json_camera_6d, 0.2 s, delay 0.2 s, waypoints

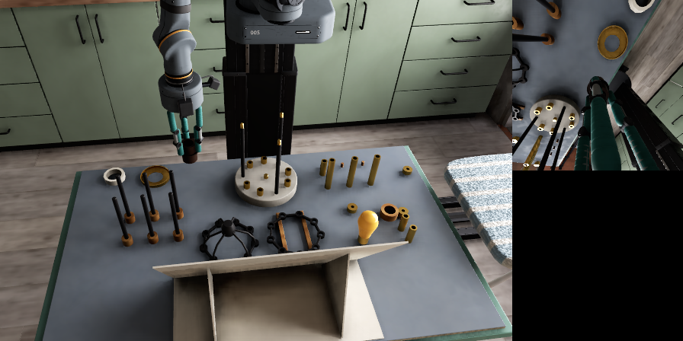R -177 -66 1152, -1 72 69, -97 -17 17, 37. Base. Camera 863, 1 -72 -69
{"arm": {"position": [-0.177, -0.066, 1.152], "rotation": [-0.235, 0.669, -0.705, -0.972, -0.165, 0.167], "gripper": 0.037}, "base": [0.000, 0.000, 0.000]}

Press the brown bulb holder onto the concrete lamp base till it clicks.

{"arm": {"position": [-0.178, -0.066, 1.153], "rotation": [-0.234, 0.671, -0.704, -0.972, -0.164, 0.167], "gripper": 0.029}, "base": [0.000, 0.000, 0.000]}
